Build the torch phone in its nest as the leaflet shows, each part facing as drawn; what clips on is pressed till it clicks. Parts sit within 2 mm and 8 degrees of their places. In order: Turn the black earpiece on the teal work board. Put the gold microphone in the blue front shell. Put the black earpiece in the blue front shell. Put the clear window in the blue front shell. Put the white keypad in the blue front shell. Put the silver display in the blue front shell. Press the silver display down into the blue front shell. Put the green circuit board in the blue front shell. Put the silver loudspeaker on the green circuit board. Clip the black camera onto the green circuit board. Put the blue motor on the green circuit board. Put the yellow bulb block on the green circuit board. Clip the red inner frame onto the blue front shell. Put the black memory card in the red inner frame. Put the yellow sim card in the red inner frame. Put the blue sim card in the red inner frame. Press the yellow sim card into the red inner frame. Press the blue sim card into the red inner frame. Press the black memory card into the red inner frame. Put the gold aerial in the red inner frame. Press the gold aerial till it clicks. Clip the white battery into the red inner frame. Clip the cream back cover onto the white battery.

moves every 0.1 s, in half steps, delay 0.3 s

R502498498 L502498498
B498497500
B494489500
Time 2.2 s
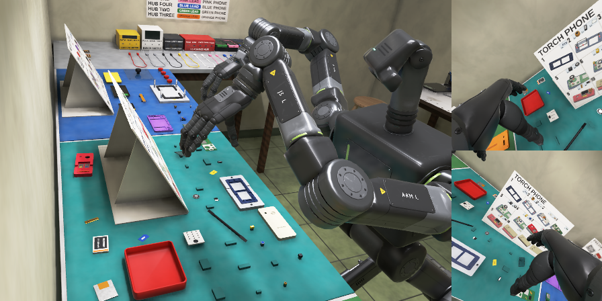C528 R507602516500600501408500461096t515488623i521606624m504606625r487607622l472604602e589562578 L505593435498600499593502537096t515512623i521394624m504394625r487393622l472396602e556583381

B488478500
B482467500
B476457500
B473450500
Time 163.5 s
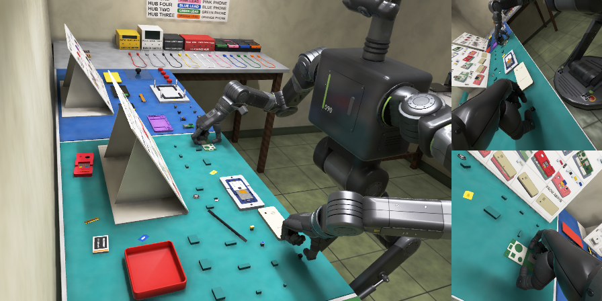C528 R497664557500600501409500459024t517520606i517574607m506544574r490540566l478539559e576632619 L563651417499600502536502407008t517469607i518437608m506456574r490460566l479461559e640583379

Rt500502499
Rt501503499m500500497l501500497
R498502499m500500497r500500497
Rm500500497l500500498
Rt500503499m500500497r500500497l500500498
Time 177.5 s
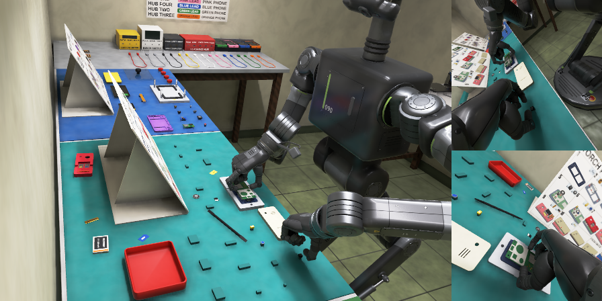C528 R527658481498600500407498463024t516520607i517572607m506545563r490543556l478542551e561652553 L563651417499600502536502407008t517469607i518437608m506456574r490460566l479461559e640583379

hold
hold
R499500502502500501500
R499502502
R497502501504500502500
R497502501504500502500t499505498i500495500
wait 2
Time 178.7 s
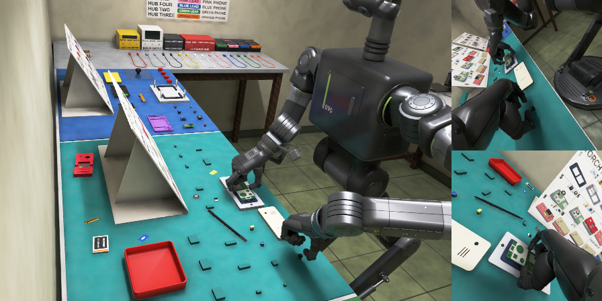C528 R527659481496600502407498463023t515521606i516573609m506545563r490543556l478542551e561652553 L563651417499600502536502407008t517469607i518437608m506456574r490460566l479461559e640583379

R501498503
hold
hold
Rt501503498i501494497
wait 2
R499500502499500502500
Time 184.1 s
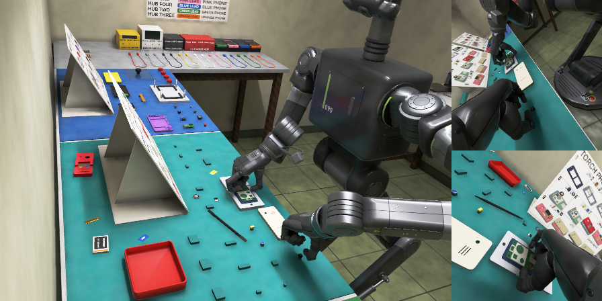C528 R527660481492600501407493463030t516516607i516578608m506543573r490540564l478539558e562652555 L563651417499600502536502407008t517469607i518437608m506456574r490460566l479461559e640583379

R499494502
R499488502
R500482500
R500474500501500498500
R499464502501500494500
R497466501499500491500
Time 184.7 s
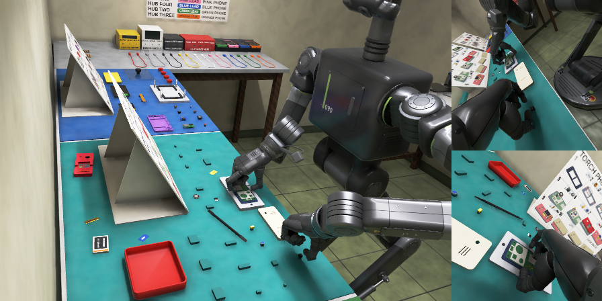C528 R527659481492600501407493463030t516516607i516578607m506544574r490540566l478539559e562652555 L563651417499600502536502407008t517469607i518437608m506456574r490460566l479461559e640583379

R497480503
hold
hold
hold
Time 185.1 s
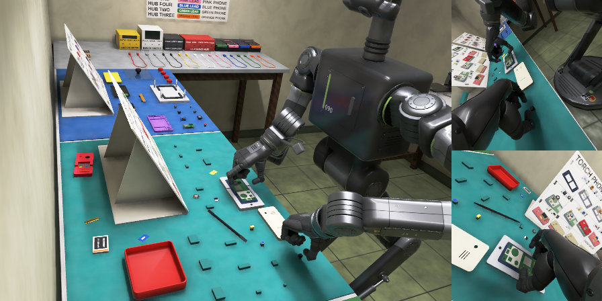C528 R527653481495600501407496464030t516516607i516578607m506544574r490540566l478539559e560651550 L563651417499600502536502407008t517469607i518437608m506456574r490460566l479461559e640583379

R476500496500512500500t500502499i500497500 L499500502
R451500492501526498500t501505500i501492501 L499502502
R437500488499534497500i501490501e471484466 L499504502
R436500488499534497500t501504500i501495500e458480471 L497506503
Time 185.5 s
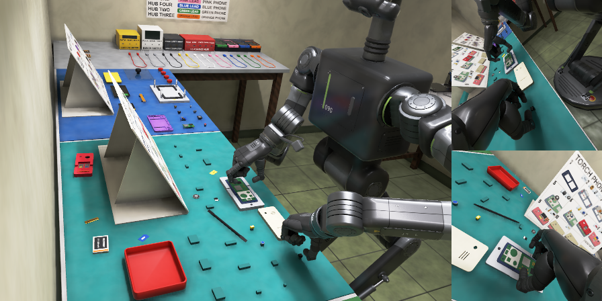C528 R527652481496600501407497464030t516516607i516578607m506544574r490540566l478539559e560651549 L563651417499600502536502407008t517469607i518437608m506456574r490460566l479461559e640583379

R436500488499534497500t500503500i500497500 L498506504
R439498489499534497500t500502500 L498504504
R439500489500534500500 L501502503
R439502489500534500500t500502500 L501504503500502500500
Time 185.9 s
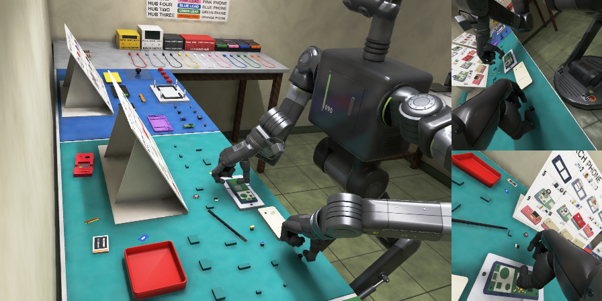C528 R515653479498600501401498486020t517521607i517569608m506544574r490540566l478539559e555648544 L563652417499600502536502407008t517469607i518437608m506456574r490460566l479461559e640583379

R442512488500534500500t500502499i500497499m500500499e478478471 L499504502
R448520489498534499500t500502500i500499500m500499500e472478479 L498504504
R452528490500534500500t500501499i500498499m500500499e467478486 L498502504
R458528491500530500500t501501500i500501500m500500501e471480486 L498502504
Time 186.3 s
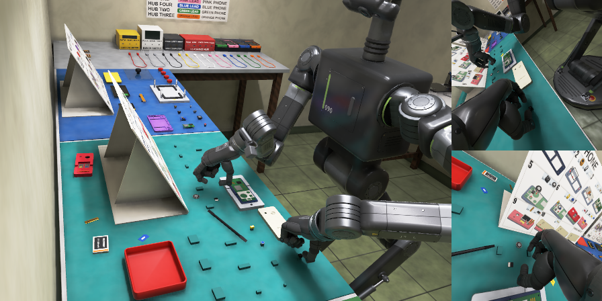C528 R504653478500600502400499507018t517523607i517569608m506544574r490540566l478539559e551645536 L563653417499600502536502407008t517469607i518437608m506456574r490460566l479461559e639584379

R474518495499520502500e482486490
R489506500 L499500502
hold
R501498503500500500500
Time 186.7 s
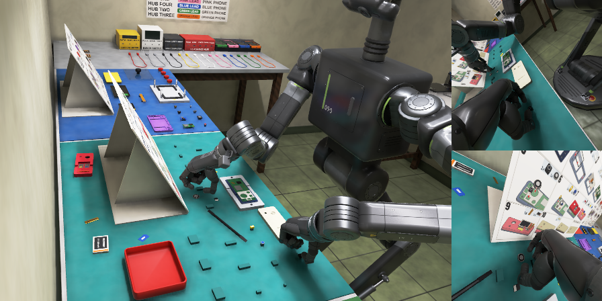C528 R495658476501600502404500529015t517525606i517567607m506543574r490540566l478539559e545640533 L563654417499600502536502407008t517469607i518437608m506456574r490460566l479461559e639584379

hold
hold
hold
hold
L501498503
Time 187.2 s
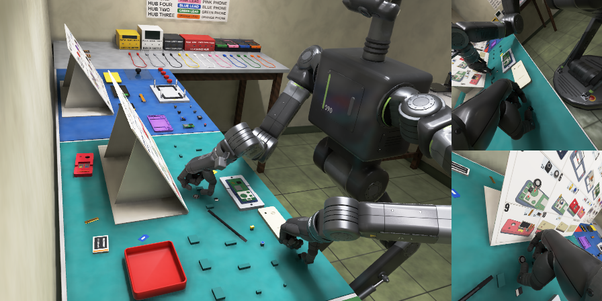C528 R494659475500600501406500533015t517526606i517568608m506543575r490540566l478539559e544640532 L563655417499600502536502407008t517469607i518437608m506456574r490460566l479461559e639584379

L503496503
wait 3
R499502502 L499500502
R499506502e493498506 L499502502
R498510504e490498509 L499504502
R498510504e487498510 L499504502
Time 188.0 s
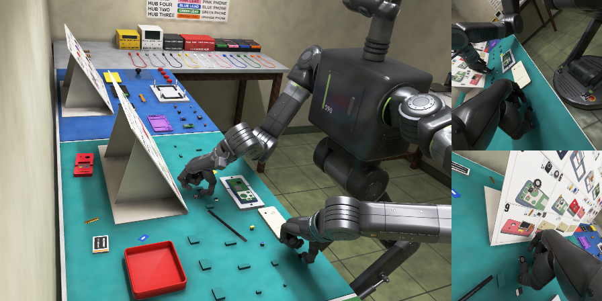C528 R494659475500600501406500533015t517526606i517568608m506543575r490540566l478539559e544640532 L563654418499600502536502407008t517469607i518437608m506456574r490460566l479461559e639584379

R499510502e490498509 L501504503
R499510502e490496509 L501504503
R499510502e492496508 L501504503
Re494498504
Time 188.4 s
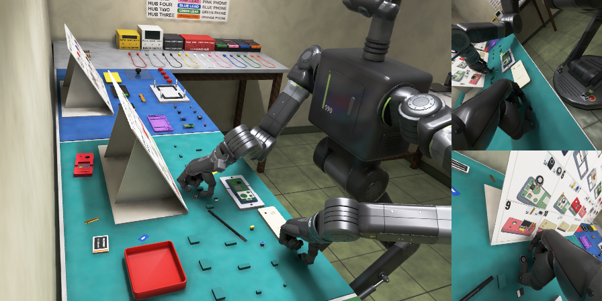C528 R493661475500600502406499533015t517526606i517568608m506543575r490540566l478539559e543639534 L563655418499600502536502407008t517469607i518437608m506456574r490460566l479461559e639584379

hold
hold
hold
hold
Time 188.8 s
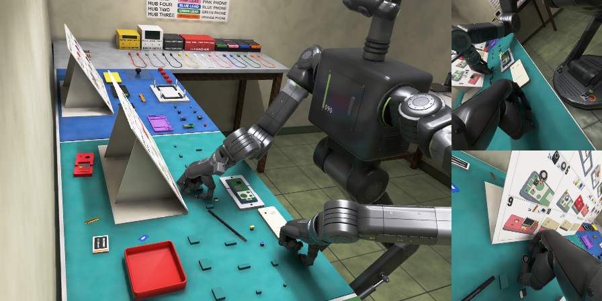C528 R493663475500600502406500533015t517526606i517568608m506543575r490540566l478539559e541639536 L563656418499600502536502407008t517469607i518437608m506456574r490460566l479461559e638585379

hold
Rt500502500i500497500 Lt500497500i500503500
Rt500505500i500495500 Lt500495500i500505500
hold
Ri501495500 Li500505500
Ri501495500 Li500505500
Rt500501500i501495500 Lt500499500i500505500
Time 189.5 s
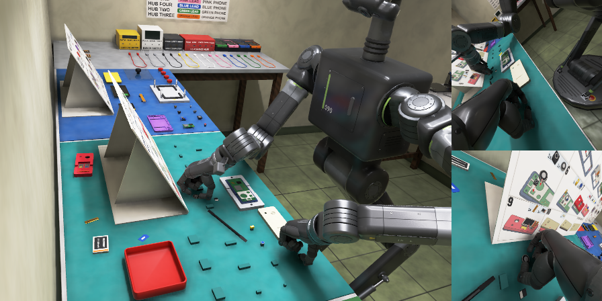C528 R493663475500600501406500533011t517529606i517565608m506543575r490540566l478539559e541639536 L563656418499600502536502407003t517466607i518440608m506456574r490460566l479461559e638585379

Rt500502500i500497500 Lt500498500i500505500
Rt500500499i500499499m500500499 Lt500502500i500501500
Rt500501499m500500497r500501498l501501498 Lt501499498i501502498m500500499r500500499l500500499
Rt500503498i500496498r500500497 Lm500500497r500500497l500500498
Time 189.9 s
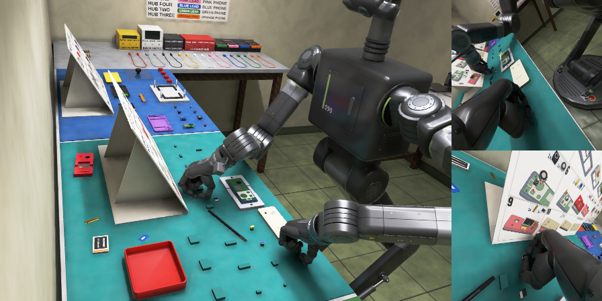C528 R493663475500600501406500533007t517530607i518561608m506543575r490540566l478539559e541639536 L563656418499600502536502407000t517464607i519444608m506456574r490460566l479461559e638585379

Rt500503499m500500497l501500497 Lt500497499i500503499l500500497
Rm500500497r500500497l500500498 Lm500500497r500500497
Rm500500497l500500498 Lm500500497r500499498l500499498
Ri501496498r500501498 Lr500499498
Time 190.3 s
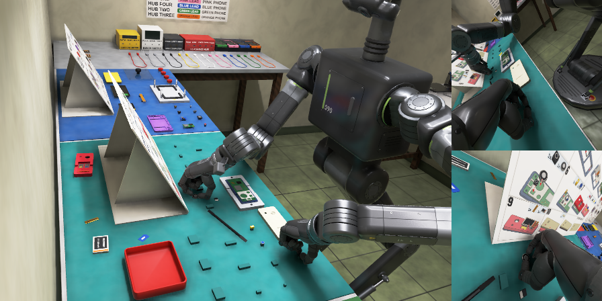C528 R493663475500600502406500533006t517531606i518561608m506543572r490541564l479540558e541639536 L563656418499600502536502407000t518465606i519445607m506456572r490460564l479461558e638585379

L499500502m500500498l500499499
hold
hold
hold
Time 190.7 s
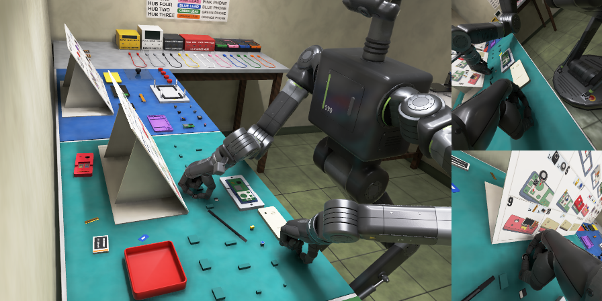C528 R493663475500600501406500533006t517531607i518561608m506543569r490541561l479540555e541639536 L563656418499600502536502407000t517465606i519446608m506456569r490459562l479460556e638585379

R499496502 L499498502
R499494502e488494502 L499496502
R499492502e483490504 L499492502
R499490502 L499488502
R502484501e507500490 L501484503
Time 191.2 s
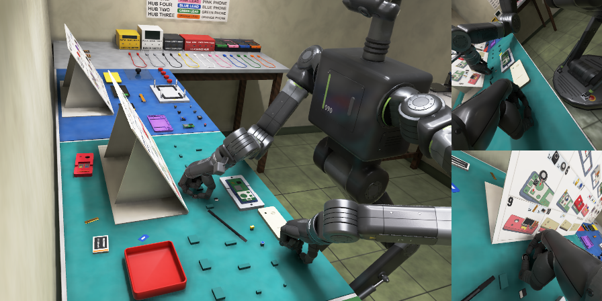C528 R493663475500600502406500533006t517531607i518561608m506543569r490541561l479540555e541639536 L563656418499600502536502407000t517465606i519446608m506456568r490459561l479460555e638585379

R502480501e527508479 L501482503
R507474505e544514469 L501482503
R508472506e549514467 L501484503
R508480506e534508476
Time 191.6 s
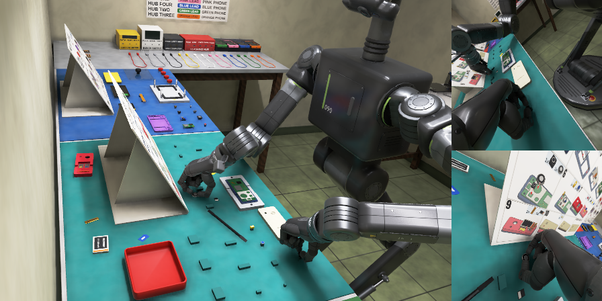C528 R493661475500600502406500533006t517531607i518561608m506543569r490541561l479540555e539638536 L563654418499600502536502407000t517465607i519446608m506456568r490459561l479460555e639584379

hold
L499498502
hold
hold
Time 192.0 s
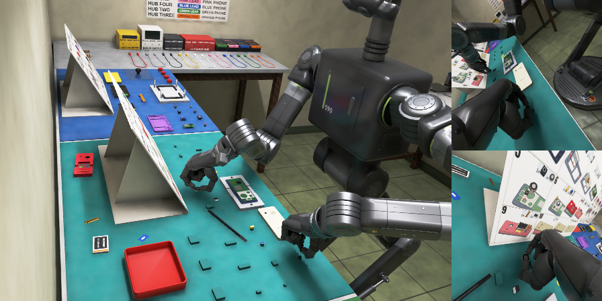C528 R494657476500600501406500533006t517531607i518561608m506543569r490541561l479540555e547640530 L563652418499600502536502407000t517465607i519446608m506456568r490459561l479460555e639583379

hold
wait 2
R503498503500494500500
R507498503500490500500e490502513
R512498503500484500500e481502524
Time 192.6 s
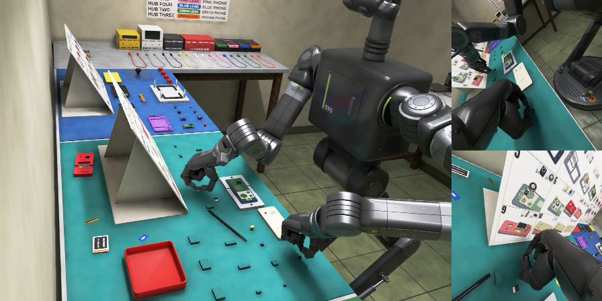C528 R494656476500600501406500533006t517531607i518561608m506543569r490541561l479540555e548640530 L563652418499600502536502407000t517465607i519446608m506456568r490459561l479460555e639583379

R514498504500478500500e475500533
R520498504498470499500e475500539
R524496504499466497500e483504539
R526496505501464498500e492508534
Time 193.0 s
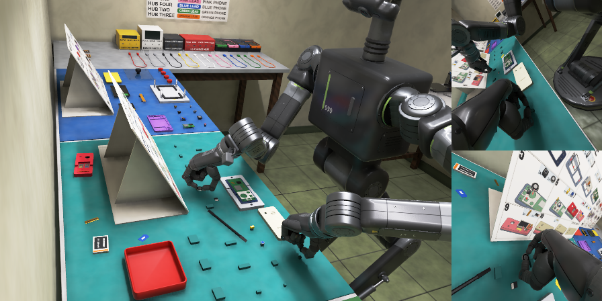C528 R496656476500600502403499525006t517531607i518561608m506543569r490541561l479540555e546641533 L563652418499600502536502407000t517465607i519446608m506456568r490459561l479460555e639583379

R525496502500462500500e497508532
R527498503498462499500
R526496505498462499500
R526496505501464498500
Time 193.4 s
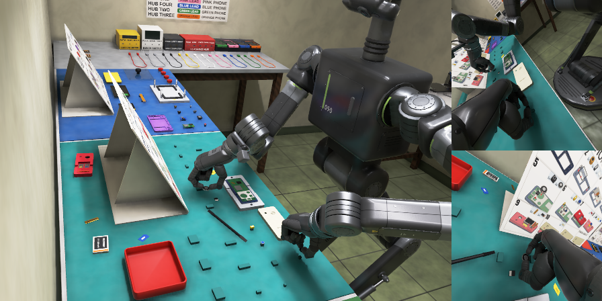C528 R500656476500600502400500502006t517531607i518561608m506543569r490541561l479540555e542641541 L563652418499600502536502407000t517465607i519446608m506456568r490459561l479460555e639583379

R524498504500464500500
R525498502498462499500
R523500501498462499500e480494537
R523500501500462500500e466484540
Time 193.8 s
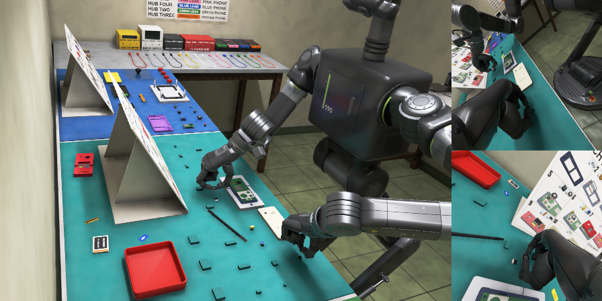C528 R506655475500600502403500476006t517531607i518561608m506543569r490541561l479540555e542643547 L563652418499600502536502407000t517465607i519446608m506456568r490459561l479460555e639583379

R523500501500464500500e461480540
R525500502501464498500e474486535
R525500502499464497500
R526500500498462499500
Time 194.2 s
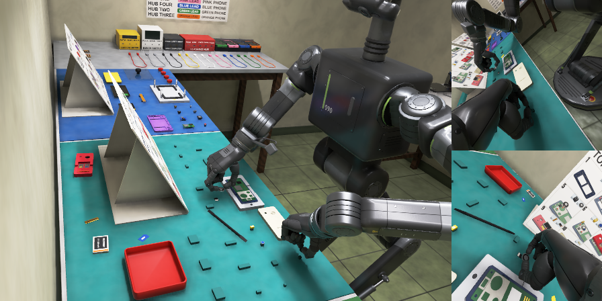C528 R511656475499600502413500451006t517531607i518561608m506543569r490541561l479540555e539642555 L563652418499600502536502407000t517465607i519446608m506456568r490459561l479460555e639583379

R525500502498462499500
R525500502500462500500
R523500501500464500500
R523500501500464500500
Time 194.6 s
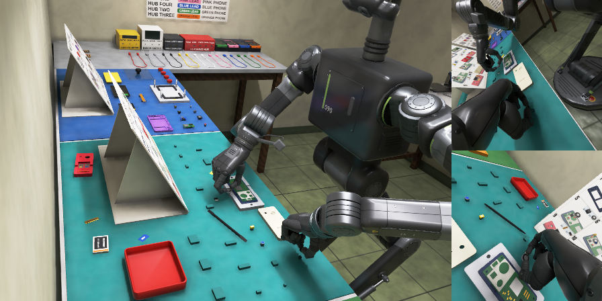C528 R515656474499600501426500433006t517531607i518561608m506543569r490541561l479540555e535640561 L563652418499600502536502407000t517465607i519446608m506456568r490459561l479460555e639583379

R523500501501462498500
R523500501499462497500
R523500501498464499500
R522500501498468499500
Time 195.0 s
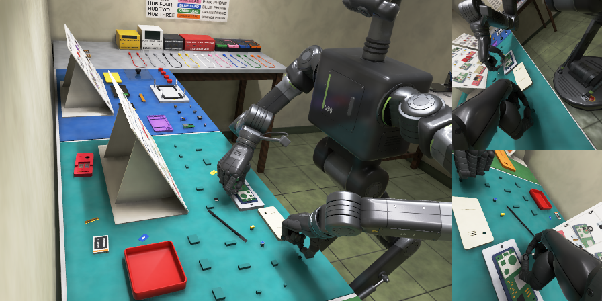C528 R521656473499600501448500414006t517531607i518561608m506543569r490541561l479540555e534639565 L563652418499600502536502407000t517465607i519446608m506456568r490459561l479460555e639583379

R517500501500472500500
R513500501500480500500
R510500502500486500500
hold
